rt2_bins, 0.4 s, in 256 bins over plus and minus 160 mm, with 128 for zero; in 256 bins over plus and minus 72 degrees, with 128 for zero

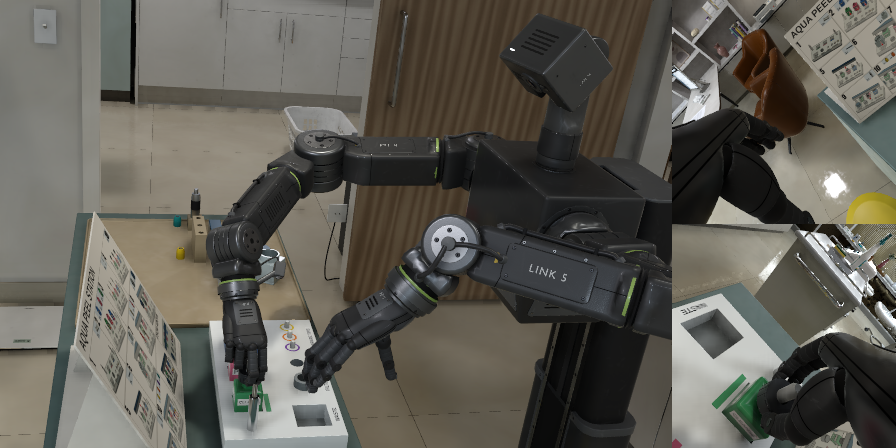R 525 49 99, 1 -2 -100, -14 99 -2, 26, tips 12 20 104, 20 59 105, 5 59 105, -9 34 51, -17 33 47. L 453 344 290, 0 0 -100, -100 0 0, 81, tips 13 10 103, 18 -89 104, 3 -90 105, -11 -90 102, -24 -88 86. Base. Camera 709 1143 836, -24 -89 -39, -97 21 11

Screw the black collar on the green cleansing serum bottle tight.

0 128 128 128 129 128 76 220 128 128 128 128 128 128 128 129 128 128 129 126 127 129 125 128 128 128 128 128 128 0 128 128 128 128 128 128 128 128 128 128 128 128 128 128 128 128 128 128
